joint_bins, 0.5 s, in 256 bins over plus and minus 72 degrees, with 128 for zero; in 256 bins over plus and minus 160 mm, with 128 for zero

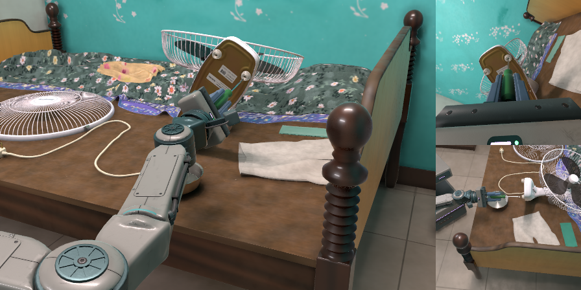R joints 38 99 94 103 -10 -16 153, 714 260 707, 67 74 11, 41 -24 -88, 20. Torso joints 158. Camera 390 -649 1007, 30 87 -39, 94 -33 -2

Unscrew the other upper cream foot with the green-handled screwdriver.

126 128 129 125 128 129 128 0 128
